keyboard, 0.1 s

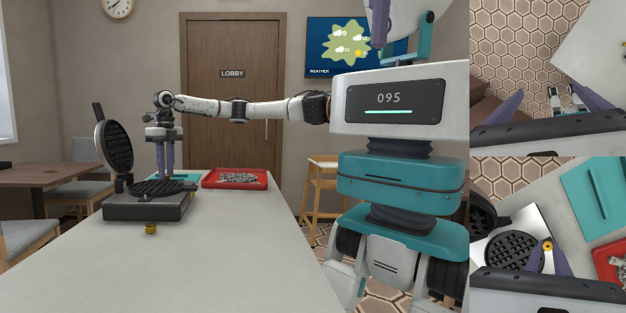R -241 204 897, 0 100 -1, 58 1 81, 26. L 222 -97 282, 0 100 0, -67 0 74, 128. Base. Camera 290, 0 15 99, 100 -1 0

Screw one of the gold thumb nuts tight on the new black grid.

R> x26
